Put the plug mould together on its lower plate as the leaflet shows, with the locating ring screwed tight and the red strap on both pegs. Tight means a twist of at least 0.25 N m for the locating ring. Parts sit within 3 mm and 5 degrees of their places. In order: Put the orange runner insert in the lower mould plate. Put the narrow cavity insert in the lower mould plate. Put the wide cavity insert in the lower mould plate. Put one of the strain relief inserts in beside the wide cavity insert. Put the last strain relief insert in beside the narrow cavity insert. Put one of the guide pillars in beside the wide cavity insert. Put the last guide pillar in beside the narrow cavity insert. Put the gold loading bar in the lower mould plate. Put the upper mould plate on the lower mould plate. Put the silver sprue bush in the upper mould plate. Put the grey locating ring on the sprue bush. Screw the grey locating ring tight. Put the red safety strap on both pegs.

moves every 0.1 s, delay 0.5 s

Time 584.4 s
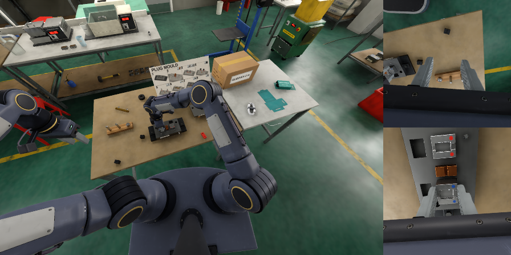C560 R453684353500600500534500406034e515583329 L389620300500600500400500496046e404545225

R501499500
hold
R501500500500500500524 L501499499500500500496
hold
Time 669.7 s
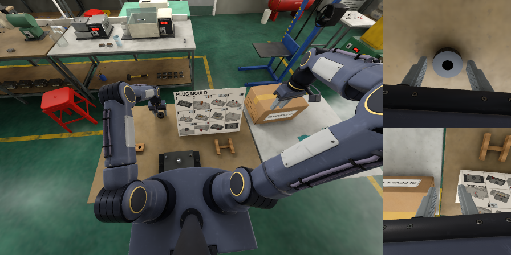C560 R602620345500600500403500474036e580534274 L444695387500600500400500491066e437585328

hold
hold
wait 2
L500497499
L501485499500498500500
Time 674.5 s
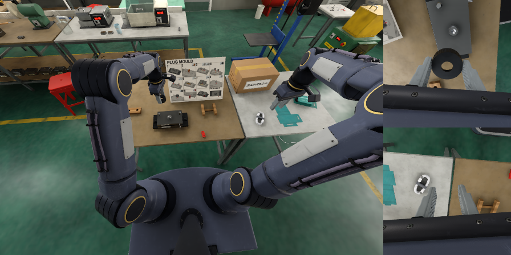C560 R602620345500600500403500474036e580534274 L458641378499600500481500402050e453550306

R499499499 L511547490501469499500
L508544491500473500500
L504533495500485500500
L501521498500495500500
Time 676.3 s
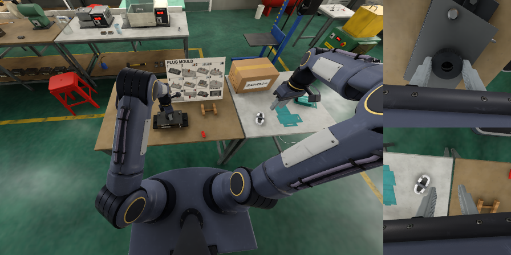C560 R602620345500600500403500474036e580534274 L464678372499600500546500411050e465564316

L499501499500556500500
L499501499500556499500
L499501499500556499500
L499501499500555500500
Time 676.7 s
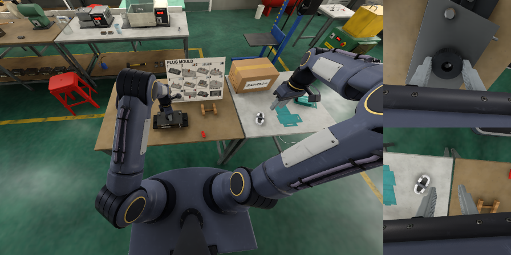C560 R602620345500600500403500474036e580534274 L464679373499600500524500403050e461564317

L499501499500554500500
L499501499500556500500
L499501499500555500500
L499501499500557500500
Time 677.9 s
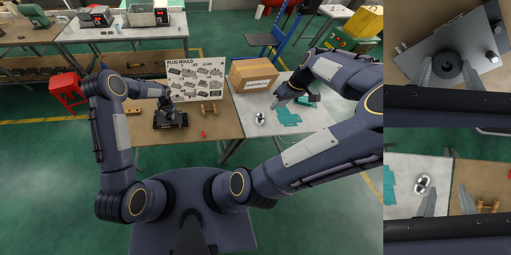C560 R602620345500600500403500474036e580534274 L464679373500600500432500574050e436569320

L499500499500556500500
L499500499500556500500
L498500499500555500500
L498500499500556500500
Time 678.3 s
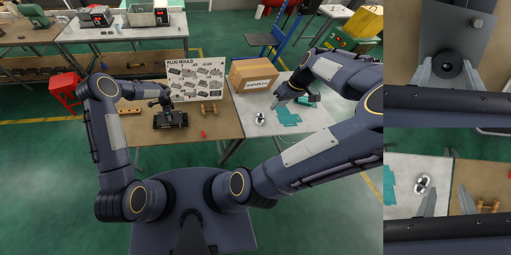C560 R602620345500600500403500474036e580535274 L464679373500600500500500600050e429573320

L498500499500552500500
L499500499500531500500
hold
hold
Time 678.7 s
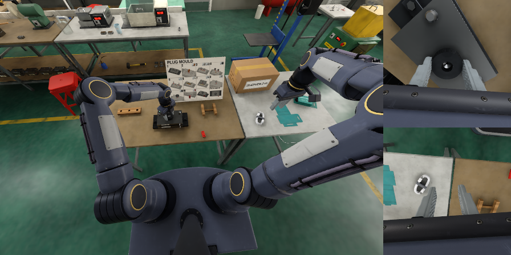C560 R602620345500600500403500474036e580534274 L464679373500600500581500558050e423577321

L499500499500500500500
L498500499500500500514
L498500499500500500512
hold
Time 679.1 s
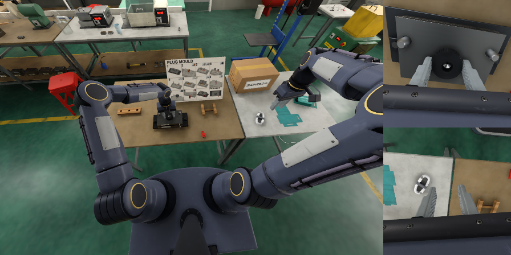C560 R602620345500600500403500474036e580534274 L464679373500600500599500512050e421580321

L499500499
L500500499500496500500
L501499499500476500500
L501498499500455500500
L500498499501446500500
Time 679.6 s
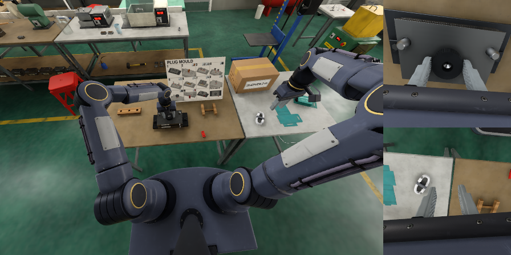C560 R602620345500600500403500474036e580534274 L463679373500600500599500512064e421580321

L499499499501445500500e508493500
L500500499500446499500
L500499499500444499500
L500499499500445500500
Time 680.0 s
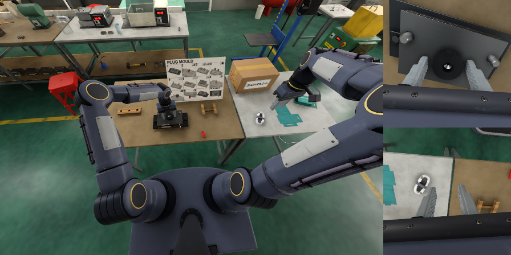C560 R602620345500600500403500474036e580534274 L464679373500600500583500556062e423578321

L500499499500445500500
L500499499500444500500
L499499499500444500500
L499499499500443500500
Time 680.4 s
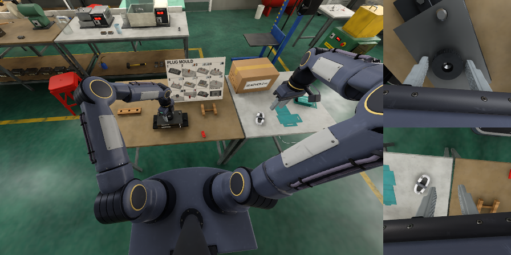C560 R602620345500600500403500474036e580534274 L464679372501600500524500597062e427574320

L499499500500444500500
L500499499500444499500
L500499499500445499500
L499499499500445500500
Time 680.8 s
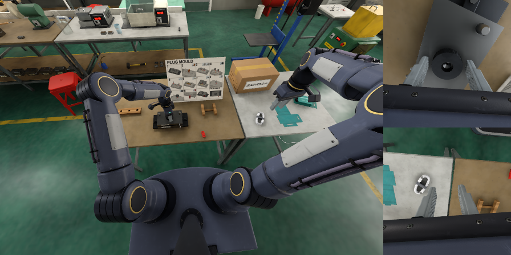C560 R602620345500600500403500474036e580534274 L464679372500600500435500576062e434569320

L499499499500445500500
L499500498500444500500
L499500498500444500500
L499499499500444500500
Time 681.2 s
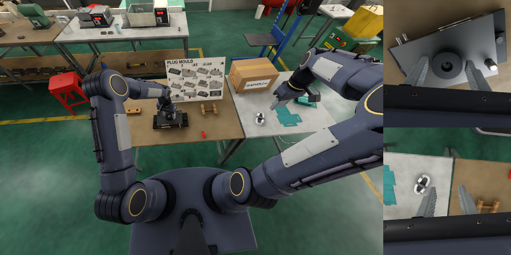C560 R602620345500600500403500474036e580534274 L464679373501600501400501500062e442566319

L499499499500444500500
L500500499500445500500
L500500499500449500500
L499499499500468500500e507501499
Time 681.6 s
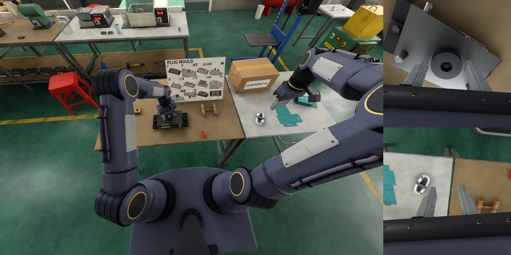C560 R602620345500600500403500474036e580534274 L464679372500600501427500432062e451564318

L499499498500490500500
hold
hold
L500500499501500500479
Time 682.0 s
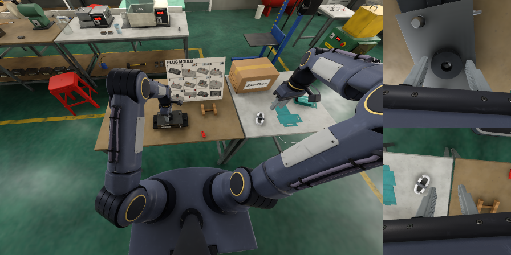C560 R602620345500600500403500474036e580534274 L464679373499600500507500400062e460564317

hold
hold
hold
hold
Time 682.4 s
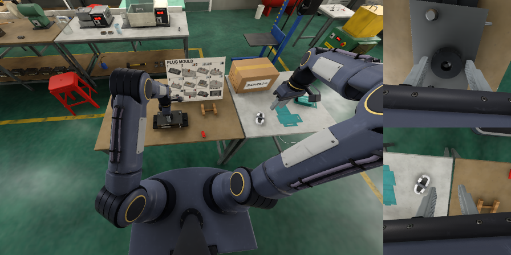C560 R602620345500600500403500474036e580534274 L464679372499600500510500401062e460564317

L499499498
L499499498500504500500
L499500498500524500500
L498500499500545500500
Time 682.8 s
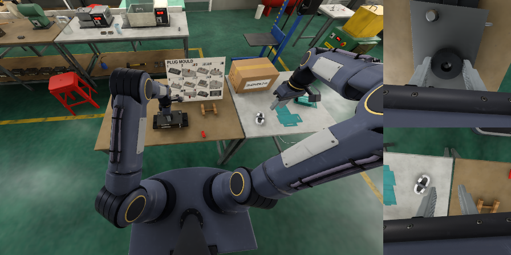C560 R602620345500600500403500474036e580534274 L464679372499600501511501401050e460564317

L498500499500555500500
L498500499500556500500
L499500499500557500500
L499500499500555500500
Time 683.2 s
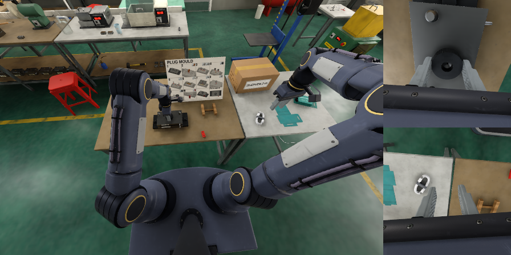C560 R602620345500600500403500474036e580534274 L464679373499600501486501401050e458564317

L499500499500555500500
L499500499500557500500
L499500499500556500500
L499500499500555500500
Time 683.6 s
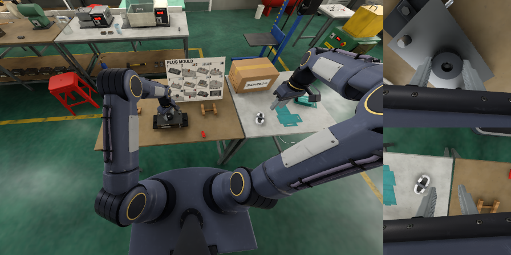C560 R602620345500600500403500474036e580534274 L464679373500600501422501438050e449564318

L499500499500555500500
L498500499500555500500
L498500499500555500500
L498500499500555500500
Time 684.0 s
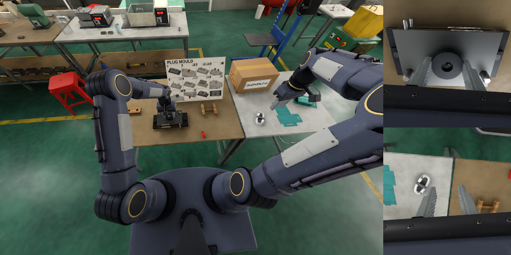C560 R602620345500600500403500474036e580534274 L464679373501600501402501518050e441567319

L498500499501556500500
L499500499501556500500
L498500499501556501500
L498500499501556500500
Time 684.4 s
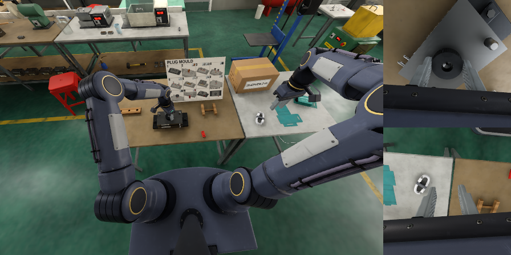C560 R602620345500600500403500474036e580534274 L464679373501600500458501591050e433570320

L498500499501556500500
L498500499501557500500
L498500499501555500500e486513501
L498500499501551500500
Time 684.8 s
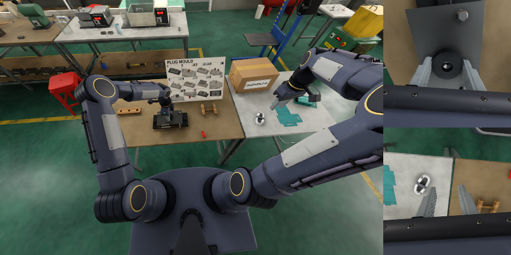C560 R602620345500600500403500474036e580534274 L464679372500600499530500595050e427574321

L498500499500533500500
L498500499500512500500
hold
hold
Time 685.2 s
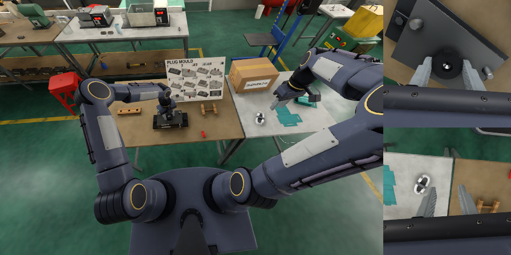C560 R602620345500600500403500474036e580534274 L464679372500600500595500531050e422579321

L498500499500499500514
L498500499500499500512
hold
L500500499500500499500
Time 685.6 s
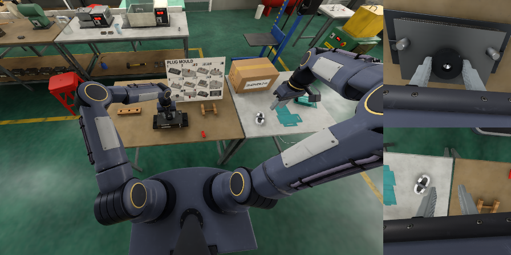C560 R602620345500600500403500474036e580534274 L464679373500600500599500511050e420580321

L501499498500487499500
L501499498500464500500
L500499499500450500500
L500498500500444500500
L500499499500445500500
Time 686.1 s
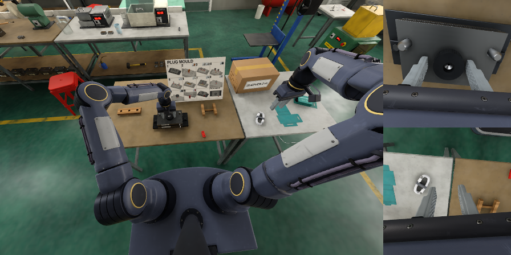C560 R602620345500600500403500474036e580534274 L463679373500600500599500514061e420581321

L500500499500444500500
L500499499500443500500
L500498500500445500500
L500499499500444500500e512493500
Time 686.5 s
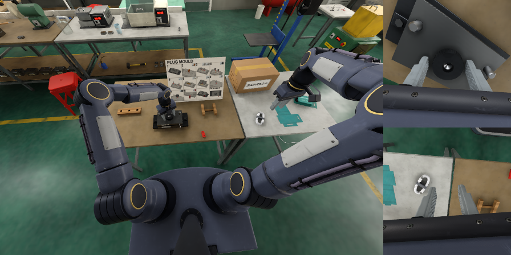C560 R602620345500600500403500474036e580534274 L464679373500600500563500578062e424577321

L499500499500445500500
L499500499500445500500
L499499499500445500500
L499499499500445500500
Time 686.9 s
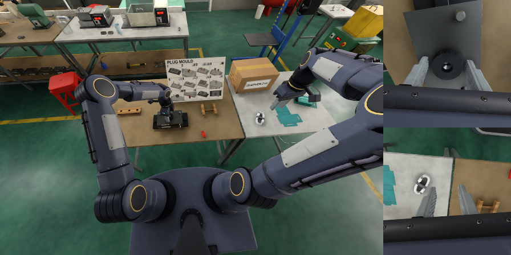C560 R602620345500600500403500474036e580534274 L464679373501600500492500600062e430572320

L499499499500444500500
L500499500500445500500
L499499499500443500500
L499500499500443500500
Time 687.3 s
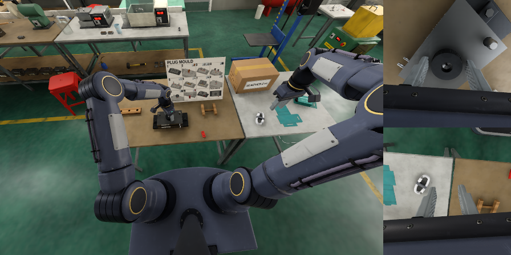C560 R602620345500600500403500474036e580534274 L464679373500600500414500551062e436569320

L499500499500444500500
L499499499500445500500
L499499498501443500500
L499500498501444500500
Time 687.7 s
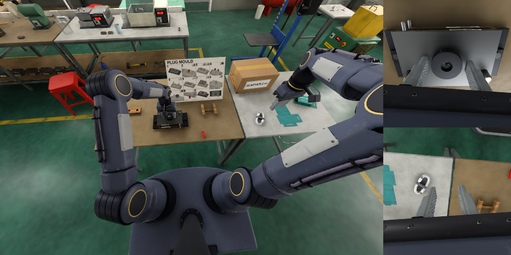C560 R602620345500600500403500474036e580534274 L464679373500600500405500468062e445566319

L499500499500445499500
L499499499500458499500
L500499499500480500500
hold
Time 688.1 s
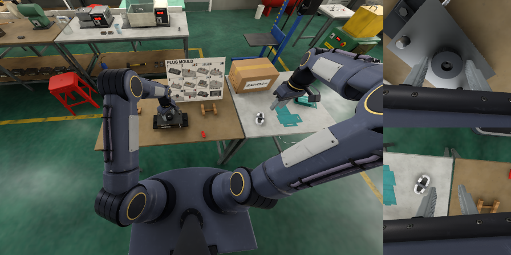C560 R602620345500600500403500474036e580534274 L463679373500600501452500412062e454564318

hold
hold
hold
L499499499500500500479
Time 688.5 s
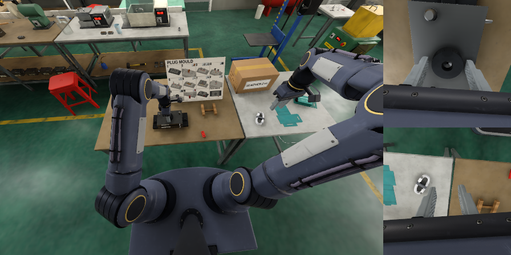C560 R602620345500600500403500474036e580534274 L464679373500600500511500401062e460564318

hold
hold
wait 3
L499500499501504500500
L499500499501524500500
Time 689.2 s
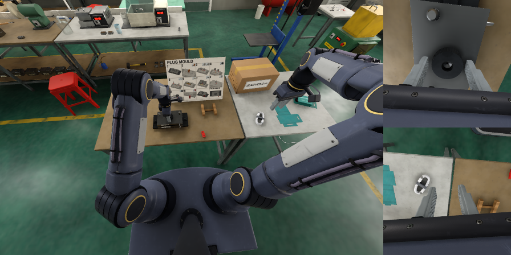C560 R602620345500600500403500474036e580534274 L463679373500600500511500401053e460564318

L499500500500545500500
L499500500500555500500e476502503
L499500499500555500500
L499500499500556499500
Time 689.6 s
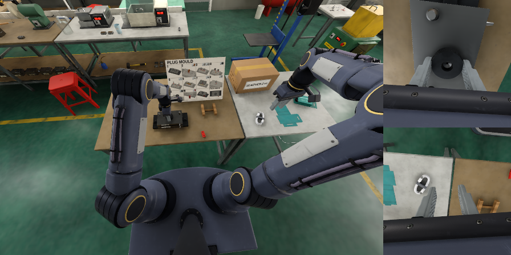C560 R602620345500600500403500474036e580534274 L463679373500600500510500400050e460564318

L499500499500555499500
L499500499500555500500
L499500499500555500500
L499500498500556500500
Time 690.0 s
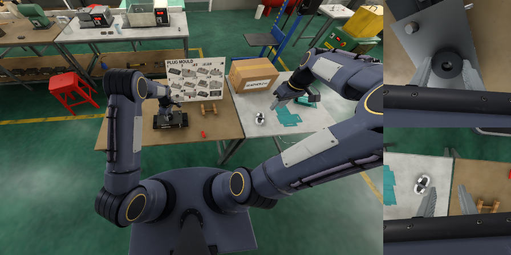C560 R602620345500600500403500474036e580534274 L464679373499600501437500423050e451565319

L499500498500555500500
L499500498500555500500
L498500498500556500500
L498500499500556500500
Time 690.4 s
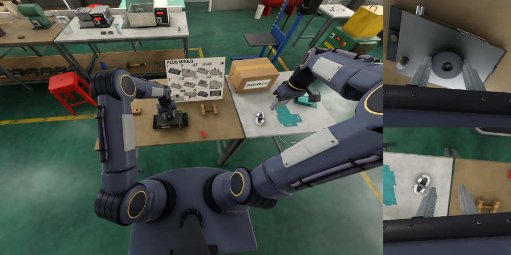C560 R602620345500600500403500474036e580534274 L464679373500600501401500486050e443566319

L498500499500557500500
L497500499500555500500
L497500499500554500500
L497500499500556501500
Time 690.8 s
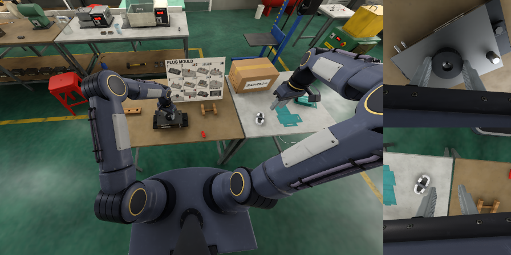C560 R602620345500600500403500474036e580534274 L464679373501600501431500572050e435569320

L497500500500557501500
L497500500500556500500e485514502
L497500500500555500500
L497500500501556500500
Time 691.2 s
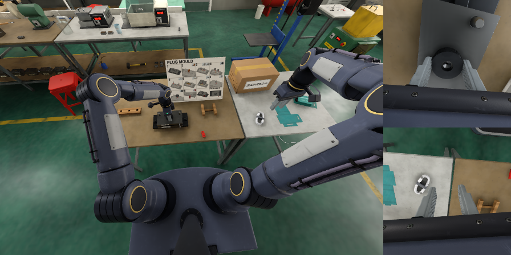C560 R602620345500600500403500474036e580534274 L464679373501600500509500600050e428573321

L497500500501551500500
L498500500501532500500
L498500500501512500500
hold
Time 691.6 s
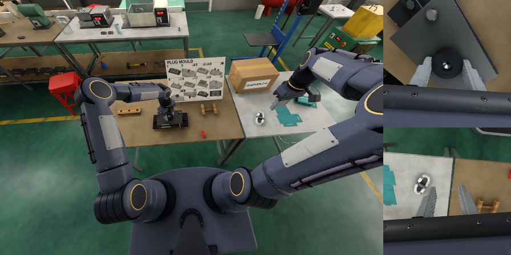C560 R602620345500600500403500474036e580534274 L464680372501600499575500566050e422578321

hold
L498500501500499500515
L498500501500499500512
hold
